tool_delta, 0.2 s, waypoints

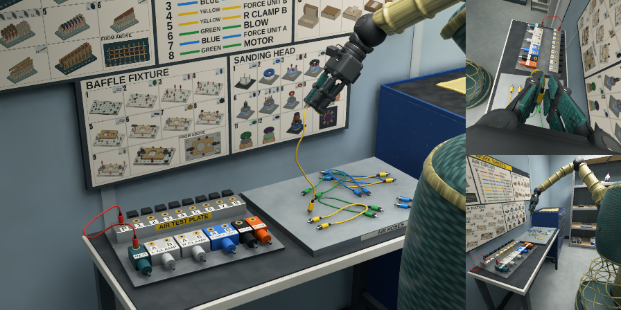R 209 599 1673, -61 76 -22, -33 1 94, 13. Base. Camera 931, -1 41 91, 100 2 0

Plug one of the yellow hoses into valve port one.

R572508516506530494487 B500500499
